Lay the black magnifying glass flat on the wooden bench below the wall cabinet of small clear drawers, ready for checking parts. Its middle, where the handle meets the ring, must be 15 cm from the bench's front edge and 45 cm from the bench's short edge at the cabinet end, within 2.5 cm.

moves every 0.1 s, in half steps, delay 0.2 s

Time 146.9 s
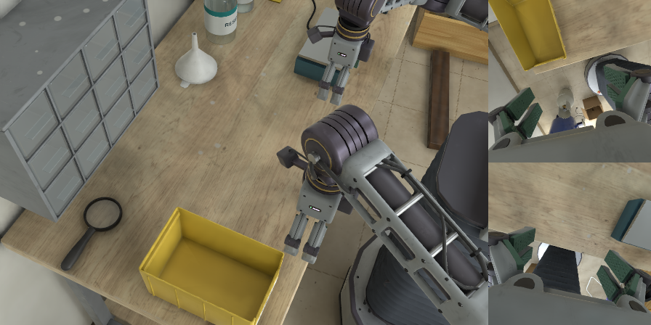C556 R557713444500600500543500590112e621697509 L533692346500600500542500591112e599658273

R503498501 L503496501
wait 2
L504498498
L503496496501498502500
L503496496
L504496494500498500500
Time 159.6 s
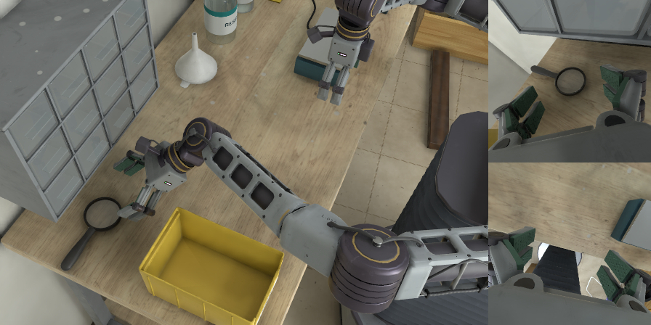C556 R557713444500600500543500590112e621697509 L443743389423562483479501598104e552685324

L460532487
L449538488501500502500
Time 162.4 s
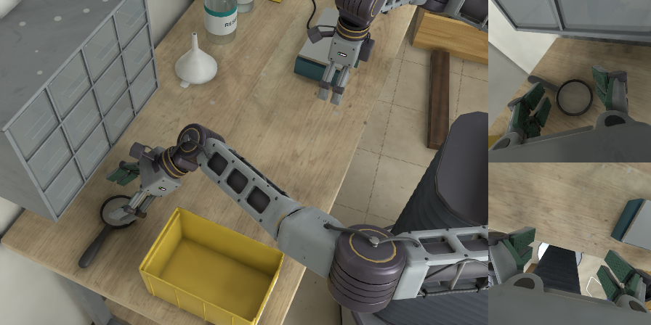C556 R557713444500600500543500590112e621697509 L440746388423562484479500598083e552687324

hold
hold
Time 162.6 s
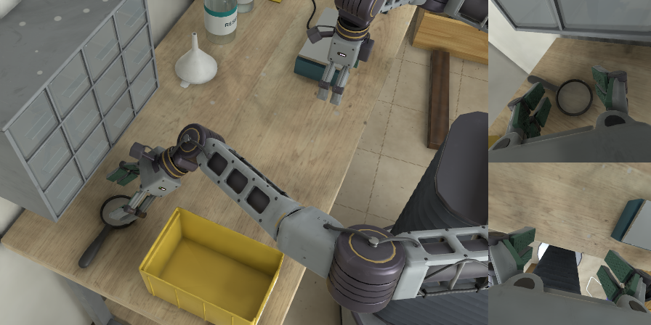C556 R557713444500600500543500590112e621697509 L440745388423562484479500598083e552687324

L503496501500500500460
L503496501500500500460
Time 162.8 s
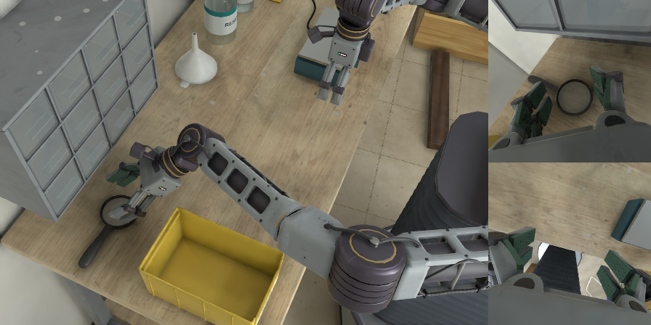C556 R557713444500600500543500590112e621697509 L440745387423562484479500598072e552687324

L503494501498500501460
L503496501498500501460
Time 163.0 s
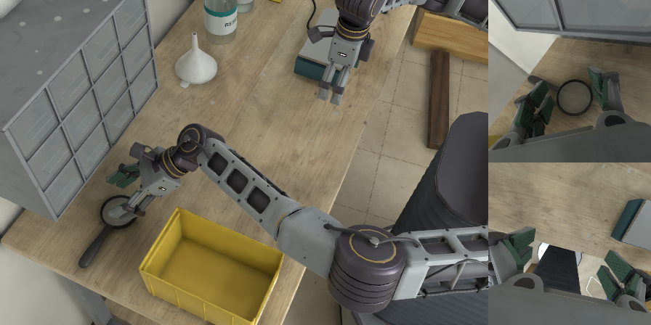C556 R557713444500600500543500590112e621697509 L440745387423562484479500598065e552687324

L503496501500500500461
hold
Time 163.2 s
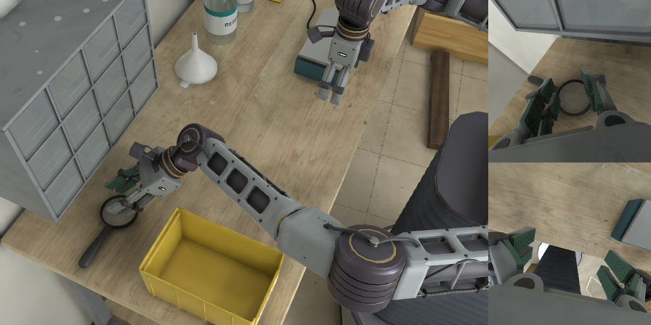C556 R557713444500600500543500590112e621697509 L440745388423562483479500598028e552687325

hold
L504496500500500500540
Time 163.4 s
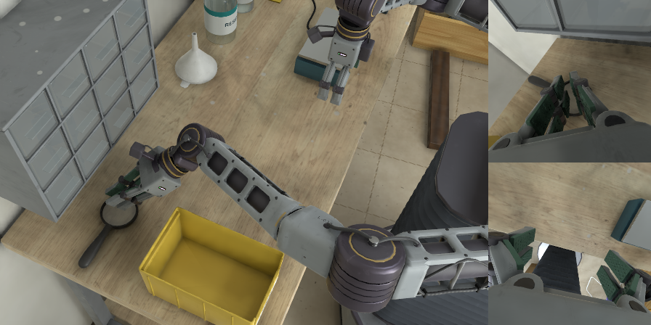C556 R557713444500600500543500590112e621697509 L440745388423562483479500598005e552687325

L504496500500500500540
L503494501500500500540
